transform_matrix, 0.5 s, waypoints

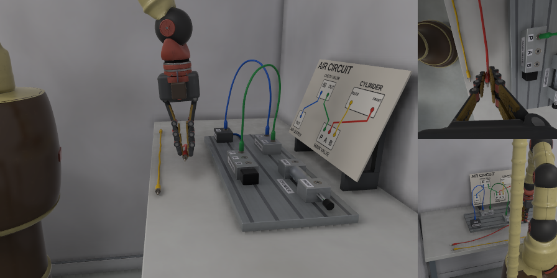R 512 -257 884, 7 0 -100, 96 -27 7, 11. Camera 322 -1012 1138, 30 91 -29, 95 -32 0
matrix: 0.268 0.961 0.069 0.512 0.963 -0.269 0.002 -0.257 0.021 0.066 -0.998 0.884; gripper: 0.011

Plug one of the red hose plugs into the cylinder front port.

matrix: 0.375 0.828 0.418 0.538 0.772 -0.528 0.354 -0.407 0.514 0.190 -0.837 0.916; gripper: 0.000
